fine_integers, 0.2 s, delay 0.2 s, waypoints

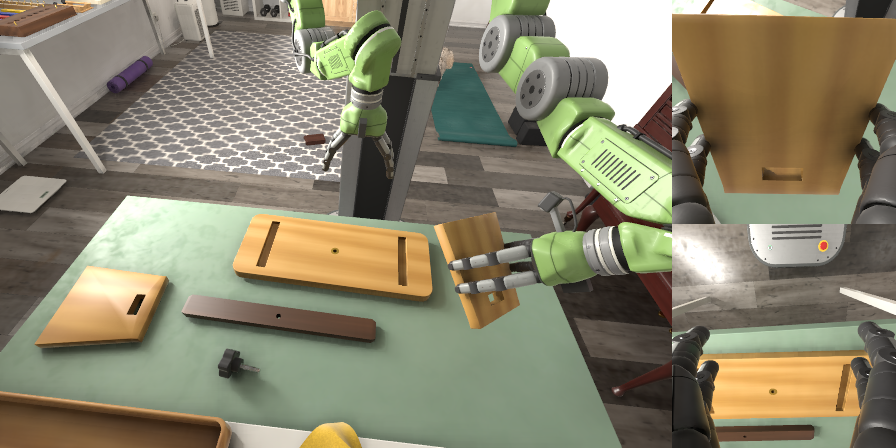R 312 -64 138, 0 0 -100, 0 100 0, 126, tips 18 -74 147, 18 74 147, -18 74 147, -18 -74 147. L 563 172 147, -30 -56 -77, -59 75 -31, 126, tips 18 79 143, 18 -80 143, -18 -76 145, -18 75 145. Base. Camera 893 -55 572, -67 -6 -74, -13 99 4
31184,-6446,13826,-1,-31393,9,12610,1842,-7384,14667,1842,7365,14673,-1842,7365,14673,-1842,-7365,14673,56293,17222,14729,7196,-24802,6560,12610,1832,7933,14334,1842,-8046,14260,-1842,-7646,14459,-1842,7544,14494,0,0,0

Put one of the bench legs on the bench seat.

31112,-6445,13887,1,-31409,10,12610,1842,-7381,14668,1842,7362,14674,-1842,7362,14674,-1842,-7362,14674,54179,14593,14881,8671,-22169,8191,12610,1843,4410,15071,1842,-2345,15011,-1842,-2052,15021,-1842,1849,14937,5,23,0
